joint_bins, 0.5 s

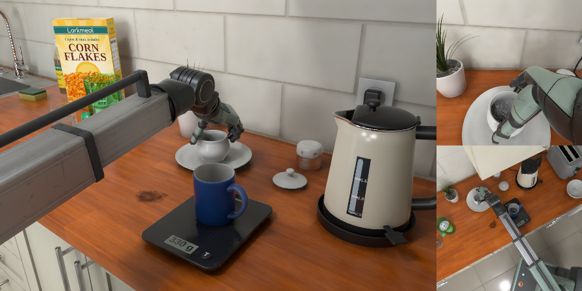R joints 40 97 156 156 8 -52 32, 736 -509 72, 43 21 -88, 43 -90 0, 92, tips 15 -8 124, 21 105 125, 4 92 125, -12 91 122. Torso joints 561. Camera -170 -433 450, 91 -9 -41, -11 -99 -2

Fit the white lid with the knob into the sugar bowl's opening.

134 144 136 136 71 96 153 218 128 128 128 128 128 128 128 117 128 128 122 128 128
